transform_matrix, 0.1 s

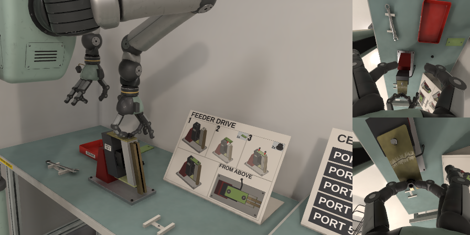R 350 -94 213, 0 0 -100, 98 -19 0, 14, tips 0 -17 129, 23 78 145, 0 15 132, -23 78 145. L 361 154 287, 0 -1 -100, 100 7 0, 53, tips 0 36 133, 23 -103 129, 0 -35 135, -23 -103 129. Base. Camera -307 -938 598, 70 66 -28, 70 -71 6
right matrix: 0.186 0.982 0.003 0.350 0.982 -0.186 -0.003 -0.094 -0.003 0.004 -1.000 0.213; gripper: 0.014; thumb: 0.000 -0.017 0.129; index: 0.023 0.078 0.145; middle: 0.000 0.015 0.132; ring: -0.023 0.078 0.145
left matrix: -0.072 0.997 0.004 0.361 0.997 0.072 -0.006 0.154 -0.006 0.004 -1.000 0.287; gripper: 0.053; thumb: 0.000 0.036 0.133; index: 0.023 -0.103 0.129; middle: 0.000 -0.035 0.135; ring: -0.023 -0.103 0.129
base: 0.000 0.000 0.000

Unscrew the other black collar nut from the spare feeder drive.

right matrix: 0.189 0.982 0.004 0.350 0.982 -0.189 -0.004 -0.095 -0.003 0.004 -1.000 0.213; gripper: 0.016; thumb: 0.000 -0.018 0.129; middle: 0.000 0.016 0.132
left matrix: -0.072 0.997 0.004 0.360 0.997 0.072 -0.006 0.154 -0.006 0.004 -1.000 0.287; gripper: 0.054; thumb: 0.000 0.036 0.132; ring: -0.023 -0.102 0.130
